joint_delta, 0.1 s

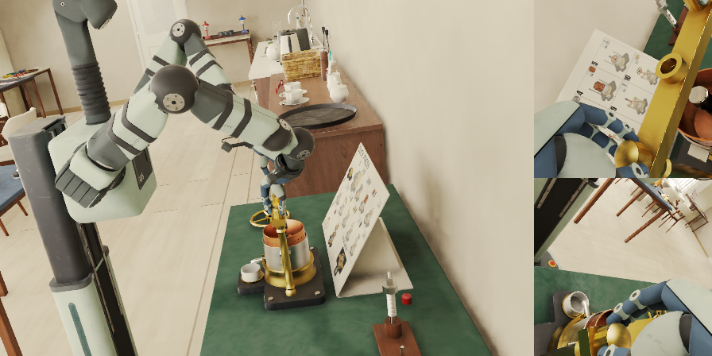R joints 130 14 19 90 -17 -64 -108, 451 -103 259, -1 0 -100, -64 77 0, 18, tips 10 24 104, 20 52 105, 9 57 106, -9 36 47. L joints 146 18 28 129 19 12 -21, 451 100 257, 0 1 -100, -91 42 0, 17, tips 13 -26 104, 21 -56 105, 0 -56 104, -8 -36 47. Torso joints 728. Base. Camera 517 -1233 759, -6 94 -34, 99 1 -15

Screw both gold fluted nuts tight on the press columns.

R541578522604574678630485t506540478i497480490m495476488r500500500 L475571454437366355180487t506463477i495521492m505519490r500501500 B500500500
